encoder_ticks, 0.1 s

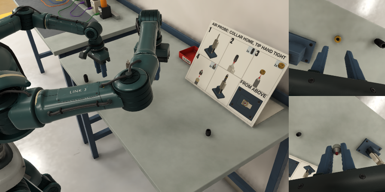R joints 98 42 -88 85 -84 97 -171, 520 -230 258, 0 0 -100, -57 82 0, 18. L joints 85 29 -97 83 87 -80 55, 516 129 107, 0 0 -100, 0 100 0, 37. Torso joints 466. Base. Camera -33 -880 850, 48 62 -62, 75 -66 -7
3163,2525,1042,3017,1088,3157,100,18,3019,2373,944,2995,3038,1133,2675,37,466,0,0,2048

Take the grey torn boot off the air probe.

3163,2525,1042,3017,1088,3157,100,0,3061,2372,972,3002,3069,1081,2678,37,466,0,0,2048
